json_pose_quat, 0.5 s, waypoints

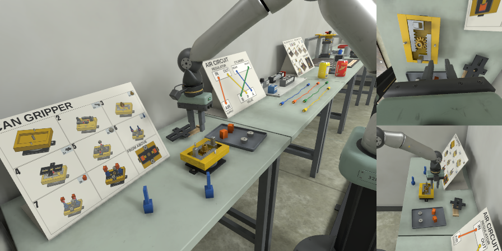R 288 -506 909, -4 2 -100, 16 -99 -2, 28. Camera 804 -42 1229, -65 -64 -41, -67 73 -8
{"arm": {"position": [0.288, -0.506, 0.909], "rotation": [0.011, -0.996, -0.081, 0.019], "gripper": 0.028}}

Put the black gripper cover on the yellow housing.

{"arm": {"position": [0.218, -0.624, 0.891], "rotation": [0.032, -0.995, 0.065, 0.066]}}
